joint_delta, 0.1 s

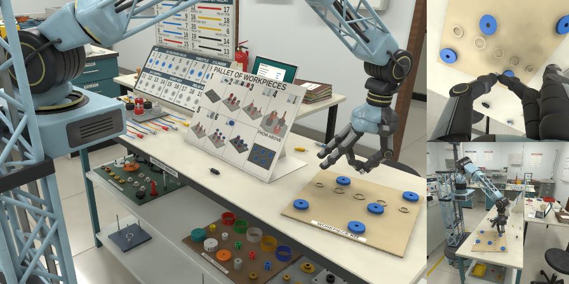R joints 60 59 30 78 -30 54 -145, 641 -527 88, -3 6 -100, -53 85 6, 0, tips 0 -13 175, 30 105 172, 0 11 177, -30 108 170. Torso joints 582. Base. Camera -310 -841 566, 68 62 -41, 67 -74 -1

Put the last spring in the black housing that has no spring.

R512456510542511506504499t500502499i500505496m500497499r500503498 B500500500
